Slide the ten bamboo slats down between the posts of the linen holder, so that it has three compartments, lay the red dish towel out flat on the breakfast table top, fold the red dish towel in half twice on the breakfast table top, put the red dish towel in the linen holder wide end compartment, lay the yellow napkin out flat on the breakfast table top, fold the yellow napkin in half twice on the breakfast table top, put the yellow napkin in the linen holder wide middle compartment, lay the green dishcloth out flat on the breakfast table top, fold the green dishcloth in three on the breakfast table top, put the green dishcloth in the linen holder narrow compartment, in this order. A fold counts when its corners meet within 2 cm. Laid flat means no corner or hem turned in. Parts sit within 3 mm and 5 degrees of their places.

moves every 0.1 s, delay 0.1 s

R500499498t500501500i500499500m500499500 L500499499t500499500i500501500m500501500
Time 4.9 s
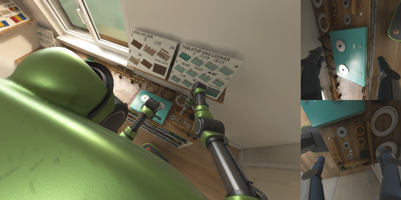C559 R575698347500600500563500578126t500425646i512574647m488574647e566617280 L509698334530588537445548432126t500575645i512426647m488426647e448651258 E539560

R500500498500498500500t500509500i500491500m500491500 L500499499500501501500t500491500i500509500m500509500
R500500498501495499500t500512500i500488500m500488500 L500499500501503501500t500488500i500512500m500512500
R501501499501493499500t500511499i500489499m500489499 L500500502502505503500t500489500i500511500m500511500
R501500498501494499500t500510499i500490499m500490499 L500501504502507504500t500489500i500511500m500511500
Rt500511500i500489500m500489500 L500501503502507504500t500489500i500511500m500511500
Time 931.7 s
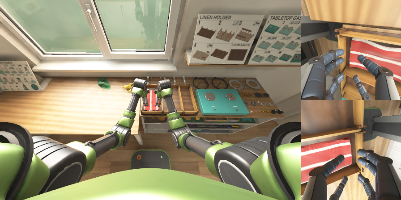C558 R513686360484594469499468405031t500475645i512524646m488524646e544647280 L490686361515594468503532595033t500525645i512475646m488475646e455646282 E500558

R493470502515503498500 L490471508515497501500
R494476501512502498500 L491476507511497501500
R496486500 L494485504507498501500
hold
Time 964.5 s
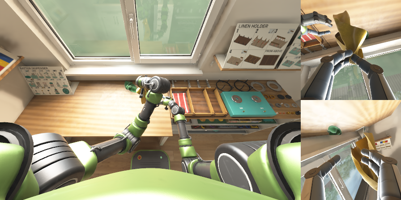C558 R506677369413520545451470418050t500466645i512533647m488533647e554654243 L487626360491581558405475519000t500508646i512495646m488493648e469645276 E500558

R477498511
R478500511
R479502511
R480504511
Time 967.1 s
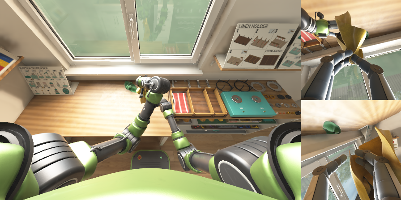C558 R488679379415520548448471420017t500483645i512517647m488517647e551654255 L487626360491581558405475520000t500508646i512495646m488493648e469645276 E500558

Rt500505500i500494500m500495500
Rt500505500i500494500m500495500
Rt500505500i500494500m500495500
Rt500505500i500494500m500495500
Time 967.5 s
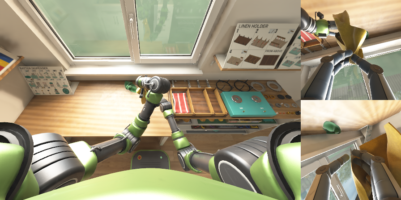C558 R488679379415520548448471420005t500489645i512510647m488511647e551654255 L487626360491581558405475520000t500508646i512495646m488493648e469645276 E500558

Rt500505500i500494500m500495500
Rt500505500i500494500m500495500
Rt500505500i500494499m500494500
Rt500506499m500494499
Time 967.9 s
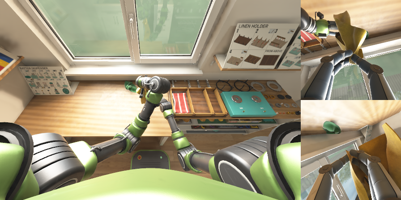C558 R488679379415520548448471420000t500493646i512505648m488507647e551654255 L487626360491581558405475520000t500508646i512495646m488493648e469645276 E500558

Rt500509496i500491496m500493497
Rt500520489i500482491m500484492
Rt500529481i500474485m500477486
Rt500530479i500473484m500475485
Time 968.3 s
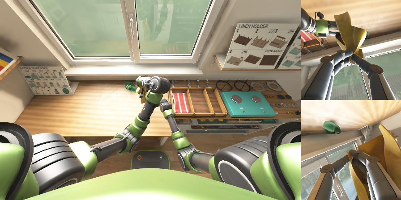C558 R488679379415520548448471420000t500495646i512504648m488505647e551654255 L487626360491581558405475520000t500508646i512495646m488493648e469645276 E500558

hold
Rt500528481
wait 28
R506495498500500496500 L496499500501500499500
R513491497501499492500 L492500500501501499500
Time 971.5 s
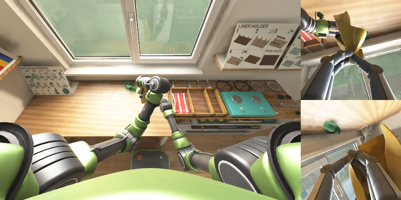C558 R488679379415520548448471420000t500497645i512502647m488504647e551654255 L487626360491581558405475520000t500508646i512495646m488493648e469645276 E500558

R522485496501499487500 L485500501502502498500
R528482494502498483500 L481501502502502498500
R531478493502497480500 L478501502503503498500
R532476492502496479500 L478502502503502498500
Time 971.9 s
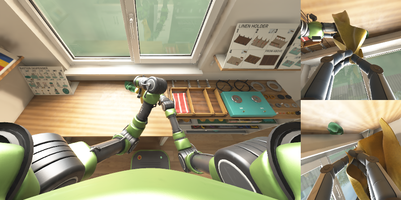C558 R494676378417529547446478419000t500497645i512502647m488504647e552654253 L484626360493580559405477521000t500508646i512495646m488493648e467646275 E500558

R531475492502496479500 L479504502503503498500
R529475492502497479500 L479504502503502497500
R527474493502497479500 L481505501502503497500
R524474493502497479500 L482505500503503497500
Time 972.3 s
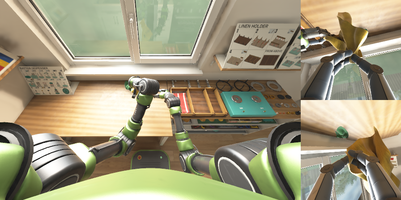C558 R504669376424547545446492416000t500497645i512502647m488504647e552654251 L477627362497579561405478523000t500508646i512495646m488493648e462648273 E500558

R520473493502497479500 L484506500
R517474493502497478500 L486506499503502498500
R512473494502497478500 L489507499503502498500
R508472495502496478500 L491507499503503497500
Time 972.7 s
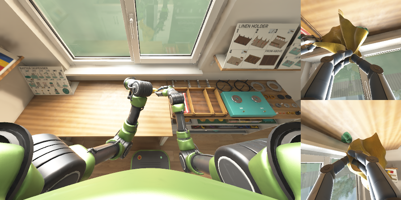C558 R512661374435562544448507415000t500497645i512501647m488504647e552654253 L472629362501577563405480525000t500508646i512495646m488493648e457650269 E500558

R503471496502496479500 L494508498503503497500
R500471496502496479500 L495508498503503497500
R498471496502497479500 L497509497503504497500
R498471496502497479500 L498510497503504497500
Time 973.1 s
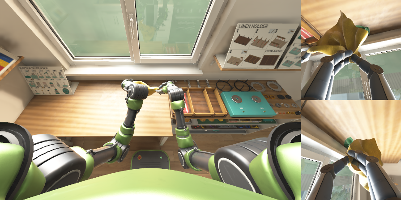C558 R514653372449575543455520413000t500497645i512501647m488504647e551654257 L470632362505575566405483527000t500508646i512495646m488493648e454652265 E500558

R497470495502497479500 L498512497503504496500
R496470494502497479500 L498513497504504496500
R496468493502497478500 L497514498504504496500
R497468493502497478500 L497515498504504497500
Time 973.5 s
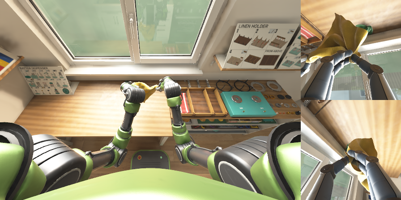C558 R514644371466583544464532412000t500497644i512501647m488504647e548652264 L469635362511573568406485531000t500508646i512495646m488493648e450653259 E500558

R498466493502497478500 L497515498503503497500
R497465493502497479500 L498517496503503497500
R498464493501497479500 L498517495503503497500
R498464493501497480500 L499517494503504497500
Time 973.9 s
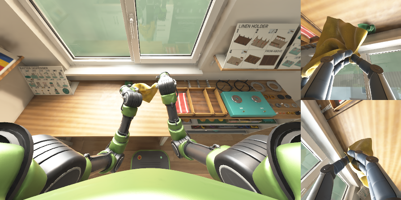C558 R513634370485588545475541412000t500497644i512501646m488504647e543650270 L469640361516570570407487534000t500508646i512495646m488493648e447654253 E500558

R498468493501497482500 L499515494503504497500
R498475494501497485500 L499512495503503497500
R498484495
L500503497
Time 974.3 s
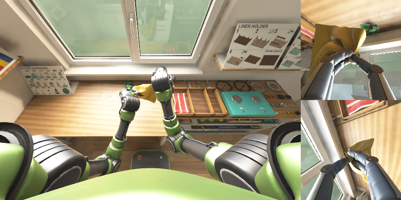C558 R513625368500589546486546412000t500497644i512501646m488504647e537647277 L468645360520567571408489537000t500508646i512495646m488493648e444654246 E500558

R501496498500500498500
hold
R501499499
hold
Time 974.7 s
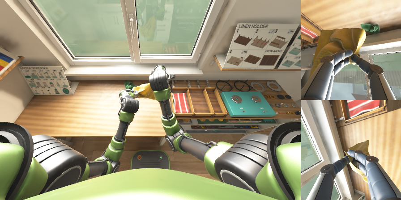C558 R513622367506588546490547412000t500497644i512501646m488504647e535647278 L468646360522566572408490538000t500508646i512495646m488493647e443654244 E500558

hold
hold
L501500499
hold
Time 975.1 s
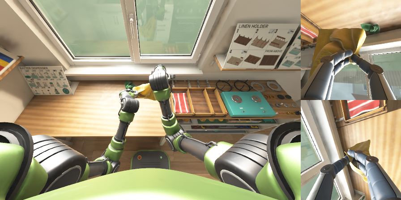C558 R513622367506588546490547412000t500497644i512501646m488504647e535647278 L468646360522566572408489538000t500508646i512495646m488493647e443654244 E500558

hold
hold
hold
hold
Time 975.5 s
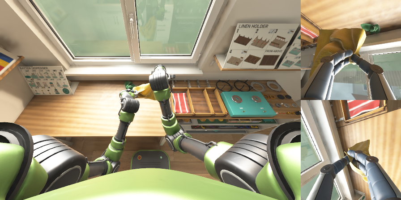C558 R513622367506588546490547412000t500497644i512501646m488504647e535647278 L469646360522566572408489538000t500508646i512495646m488493647e443654244 E500558

hold
Lt500472482i500519489m500522487
L500499498t500492493i500501497m500504495
L499500497t500519500i500477501m500480500
L497502495500501500500t500531500i500474501m500470500
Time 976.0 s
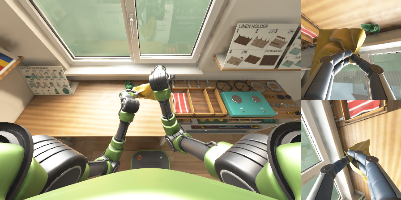C558 R513622367506588546490547412000t500497644i512501646m488504647e535647278 L469646360522566572408489538000t500508645i512494646m488492647e443654244 E500558

L494504492t500532501i500470501m500471501
L490505490501502499500t500517500i500482500
L488507486501503498500t500505500m500494500
L486508483502504497500i500497500
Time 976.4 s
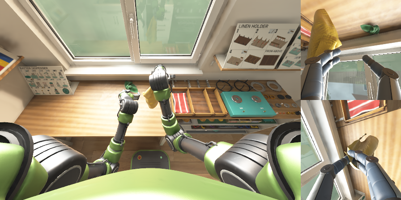C558 R513622367506588546490547412000t500497644i512501646m488504647e535647278 L467648358523566572408490538058t500539645i512465647m488463647e442654241 E500558

L485512480502504497500
L485514479502504497500
L487515481502504498500
L490516484502504498500
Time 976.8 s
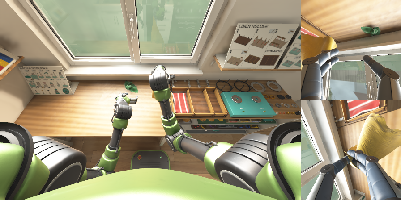C558 R513622367506588546490547412000t500497644i512501646m488504647e535647278 L463651353528564572410492542060t500539646i512462647m488462647e439653231 E500558

L495518488503506497500
L499520491503507496500
L503523493503508495500
L505526494504509494500
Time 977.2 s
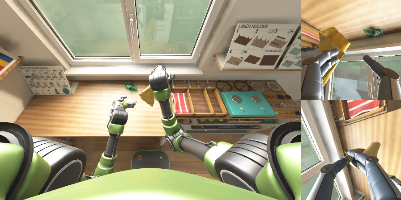C558 R513622367506588546490547412000t500497644i512501646m488504647e535647278 L460656349534561572412493547060t500539646i512462647m488462647e438651221 E500558

L508530495504509494500
L511532495504509494500
L515534495504509495500
L518536494504509495500
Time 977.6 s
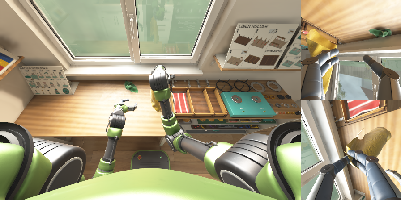C558 R513622367506588546490547412000t500497644i512501646m488504647e535647278 L463665348544556570417497556060t500539646i512462647m488462647e438649215 E500558

L521539494504509495500
L523539494504509494500
L522535494503508495500
L519528495502506496500
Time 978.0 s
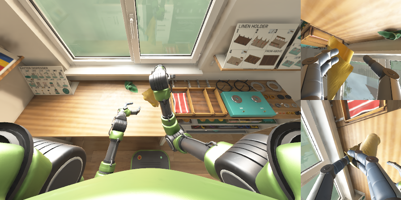C558 R513622367506588546490547412000t500497644i512501646m488504647e535647278 L469677346554550567423499563060t500539646i512462647m488462647e438648212 E500558

L513518496
L508509498501502499500
hold
hold
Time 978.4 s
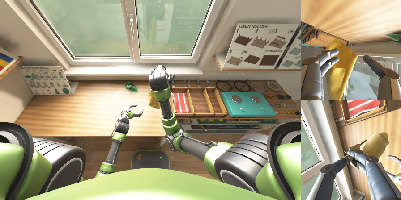C558 R513622367506588546490547412000t500497644i512501646m488504647e535647278 L474684345559547565426500567060t500539646i512462647m488462647e437648212 E500558

hold
hold
hold
hold
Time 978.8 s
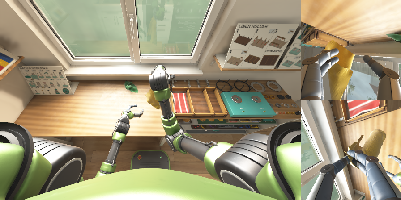C558 R513622367506588546490547412000t500497644i512501646m488504647e535647278 L474685345560547565426500568060t500539646i512462647m488462647e437648213 E500558

hold
hold
hold
hold
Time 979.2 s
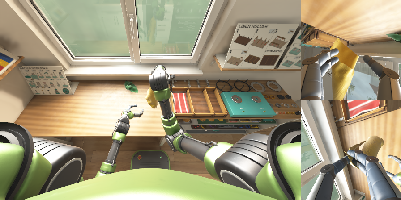C558 R513622367506588546490547412000t500497644i512501646m488504647e535647278 L474685345560547565426500568060t500539646i512462647m488462647e437648213 E500558

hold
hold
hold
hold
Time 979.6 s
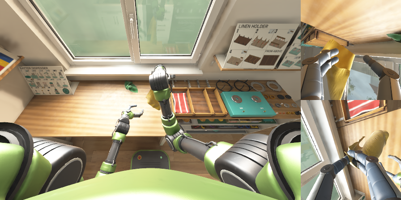C558 R513622367506588546490547412000t500497644i512501646m488504647e535647278 L474685345560547565426500568060t500539646i512462647m488462647e437648213 E500558

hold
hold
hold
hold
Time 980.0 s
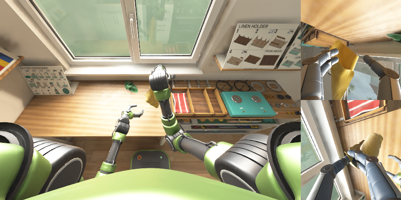C558 R513622367506588546490547412000t500497644i512501646m488504647e535647278 L474685345560547565426500568060t500539646i512462647m488462647e437648213 E500558

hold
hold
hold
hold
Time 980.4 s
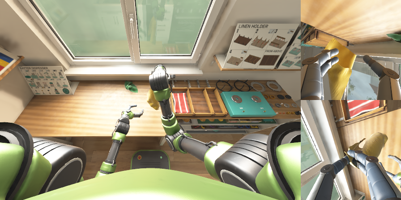C558 R513622367506588546490547412000t500497644i512501646m488504647e535647278 L474685345560547565426500568060t500539646i512462647m488462647e437648213 E500558

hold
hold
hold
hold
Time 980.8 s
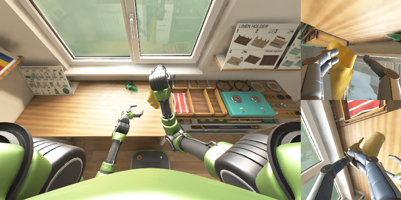C558 R513622367506588546490547412000t500497644i512501646m488504647e535647278 L474685345560547565426500568060t500539646i512462647m488462647e437648213 E500558

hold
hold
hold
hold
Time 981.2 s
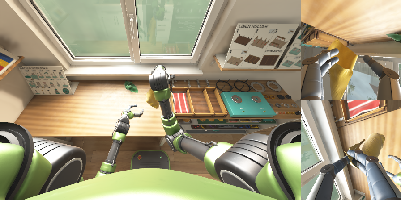C558 R513622367506588546490547412000t500497644i512501646m488504647e535647278 L474685345560547565426500568060t500539646i512462647m488462647e437648213 E500558

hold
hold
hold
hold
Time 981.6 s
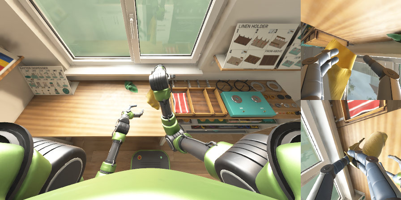C558 R513622367506588546490547412000t500497644i512501646m488504647e535647278 L474685345560547565426500568060t500539646i512462647m488462647e437648213 E500558

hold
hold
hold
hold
